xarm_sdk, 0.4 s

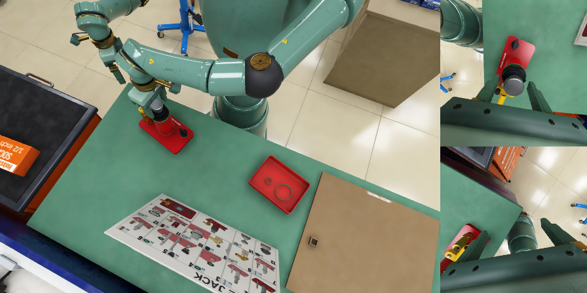R 390 -310 132, 0 0 -100, -60 -80 0, 110. L 446 -67 183, 0 0 -100, 100 9 0, 60. Base. Camera 660 321 853, -30 -21 -93, -58 81 1
right.set_servo_cartesian([389.6, -310.4, 132.0, 179.9, 0.0, -37.0])
right.set_gripper_position(850)
left.set_servo_cartesian([446.4, -67.0, 182.6, -179.9, -0.2, 95.0])
left.set_gripper_position(464)
base.move(0.0, 0.0, 0.0)

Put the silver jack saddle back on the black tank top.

right.set_servo_cartesian([389.8, -310.4, 131.9, 179.8, 0.0, -37.0])
left.set_servo_cartesian([445.8, -62.6, 212.6, -179.9, -0.1, 95.0])
